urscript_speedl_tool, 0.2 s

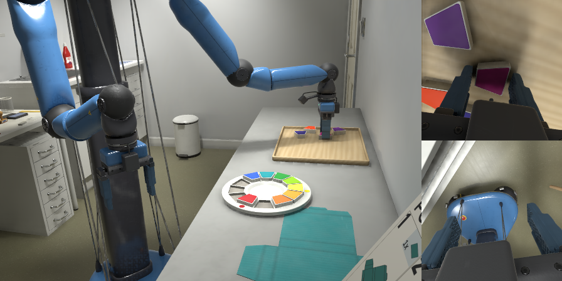R -211 386 767, 0 100 0, -83 0 -55, 94. L 404 447 1324, -1 100 0, -18 0 -98, 52. Camera 474, -2 32 95, 100 6 0

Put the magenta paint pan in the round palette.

speedl(in_tool([0.000, 0.000, 0.000, 0.00, 0.00, 0.00]), a=5) # right
rq_move(0) # right
speedl(in_tool([0.000, 0.000, 0.000, 0.00, 0.00, 0.00]), a=5) # left
rq_move(159) # left
